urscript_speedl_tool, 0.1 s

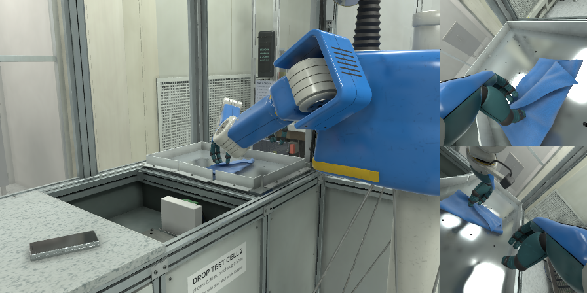R 223 299 1476, -3 100 4, -62 -5 78, 30, tips 15 24 125, 21 69 126, 4 69 126. L 10 379 1461, 14 98 -16, 64 -21 -74, 32, tips 15 -23 124, 21 -70 125, 4 -70 125. Base. Camera 418, 0 21 98, 100 1 0

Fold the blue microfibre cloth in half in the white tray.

speedl(in_tool([0.000, 0.000, 0.000, 0.00, 0.00, 0.00]), a=5) # right
rq_move(176) # right
set_thumb([0.000, 0.000, 0.000]) # right
set_index([0.000, 0.000, 0.000]) # right
set_middle([0.000, 0.000, 0.000]) # right
speedl(in_tool([0.000, 0.000, 0.000, 0.00, 0.00, 0.00]), a=5) # left
rq_move(175) # left
set_thumb([-0.001, -0.013, 0.000]) # left
set_index([0.000, 0.000, 0.000]) # left
set_middle([0.000, 0.000, 0.000]) # left
set_base([0.000, 0.000, 0.00])
